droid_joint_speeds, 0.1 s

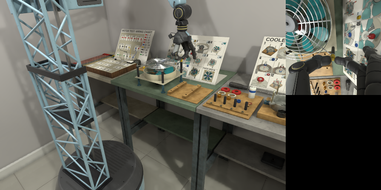R joints 11 70 -30 105 73 30 -82, 546 -354 953, -1 1 -100, 98 -21 -1, 7, tips 0 -18 158, 30 95 177, 0 13 160, -30 95 176. Torso joints 846. Camera -541 -924 1322, 68 58 -45, 61 -79 -8

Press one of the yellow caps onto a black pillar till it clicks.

[-0.01, -0.02, -0.01, 0.02, -0.01, 0.01, 0.01, 1.00, 0.000, -0.021, 0.008, 0.000, 0.000, 0.000, 0.000, 0.030, 0.014, 0.000, 0.000, 0.000, 0.000]
